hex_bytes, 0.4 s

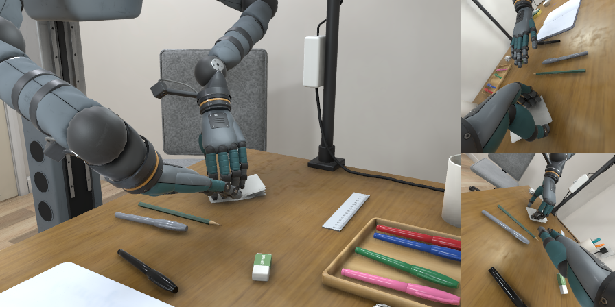R -74 318 616, 16 99 6, 52 -14 85, 30, tips 55 104 74, 27 144 97, 4 154 102, -18 145 98, -40 123 85. L -34 330 844, 1 100 -1, -20 1 98, 51, tips 15 -14 124, 21 -80 126, 4 -80 125, -12 -80 122, -27 -82 109. Camera 1085, 0 30 95, 100 2 0

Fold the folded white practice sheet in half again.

800800800800800800B0D8008008008008008008008008008008008008008008008008008008008008008BA8008008007FF83F80080082D80080082C8007FD843800
